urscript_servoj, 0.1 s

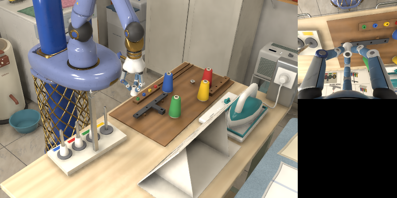R joints -16 15 -28 120 10 48 -70, 430 -56 147, 0 0 -100, 61 79 0, 20, tips 0 -17 146, 17 10 146, -15 9 146. Torso joints 593. Base. Camera 1142 -930 916, -47 65 -59, 79 61 4
servoj([-0.2730, 0.2581, -0.4811, 2.0887, 0.1675, 0.8296, -1.2220])
rq_move(219)
set_thumb([0.000, -0.017, 0.146])
set_index([0.017, 0.010, 0.146])
set_middle([-0.015, 0.009, 0.146])
set_torso([0.593])
set_base([0.000, 0.000, 0.0000])

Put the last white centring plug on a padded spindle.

servoj([-0.1691, 0.2567, -0.5121, 2.0285, 0.1582, 0.8935, -1.3416])
rq_move(245)
set_thumb([0.000, -0.010, 0.143])
set_index([0.007, 0.004, 0.141])
set_middle([-0.006, 0.003, 0.141])
set_base([0.000, 0.000, -0.0002])
